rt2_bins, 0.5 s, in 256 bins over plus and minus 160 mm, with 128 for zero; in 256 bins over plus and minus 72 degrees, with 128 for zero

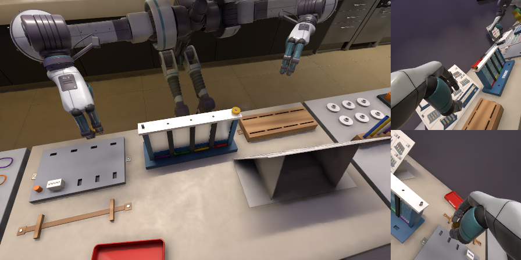R 675 -567 221, 3 -1 -100, 100 -1 3, 19, tips 22 38 153, 30 75 154, 6 79 155. L 682 124 243, 32 -32 -89, -62 64 -45, 31, tips 21 -32 153, 30 -83 155, 6 -84 155. Camera 1136 -459 669, -57 27 -78, 40 91 2

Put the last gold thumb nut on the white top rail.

0 140 188 145 128 128 136 246 128 128 128 128 128 128 128 128 128 128 128 128 128 128 128 189 128 128 128 128 128 128 128 128 128
